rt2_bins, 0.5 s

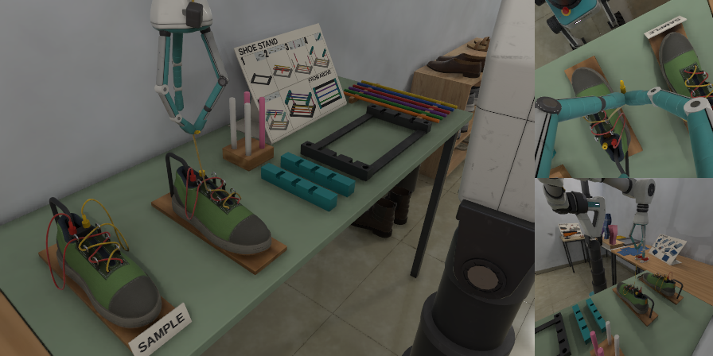R 447 75 1126, -9 6 -99, 86 50 -5, 65, tips 0 -4 199, 5 3 199, -93 53 196. Camera -10 487 1419, 51 -67 -54, -80 -61 1

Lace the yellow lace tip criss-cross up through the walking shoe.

0 131 125 157 129 132 128 162 128 128 128 128 128 128 128 128 128
